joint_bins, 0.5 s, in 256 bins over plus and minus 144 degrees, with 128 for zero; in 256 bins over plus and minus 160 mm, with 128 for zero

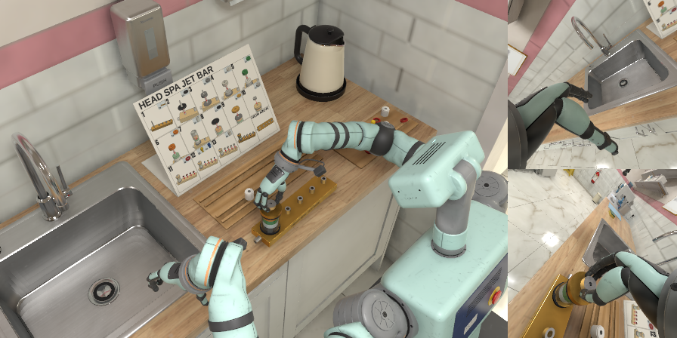R joints 96 23 -46 87 112 -95 30, 474 118 125, -1 -1 -100, 18 98 -1, 20, tips 12 23 104, 20 56 105, 5 57 105. L joints 133 125 -77 115 137 -125 84, 356 478 272, 0 1 -100, -91 -42 -1, 81, tips 13 10 103, 18 -89 104, 3 -90 105. Torso joints 179. Base. Camera -88 690 1118, 50 -46 -73, -68 -73 -1

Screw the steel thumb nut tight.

143 129 110 135 120 117 198 14 128 132 127 128 126 127 127 126 127 128 128 128 128 128 128 128 255 128 128 128 128 128 128 128 128 128 128 128 128 128
